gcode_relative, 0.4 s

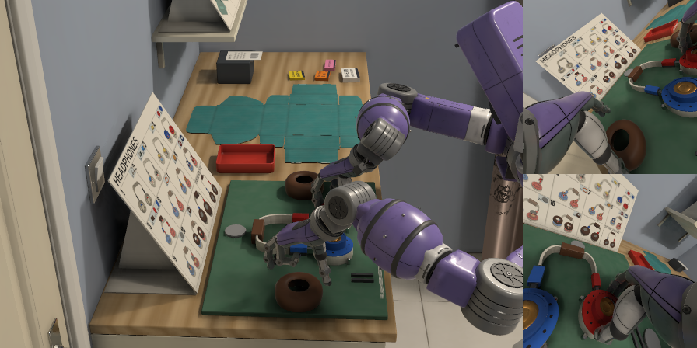R 515 -60 56, 1 1 -100, 82 -57 0, 64, tips 16 7 124, 24 87 126, 7 86 125, -11 42 60. L 584 216 80, 3 -1 -100, -89 45 -3, 96, tips 15 12 123, 23 -104 125, 7 -106 125, -10 -41 66. Base. Camera 537 1467 988, 8 -87 -48, -100 -8 -3

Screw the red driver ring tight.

T1 G91 G1 X0.9 Y0.0 Z0.9 A0.0 B0.1 C5.0 S65.2
T1 M100 (middle) -1.0 0.7 0.0
T1 M100 (ring) -0.2 -1.0 3.6
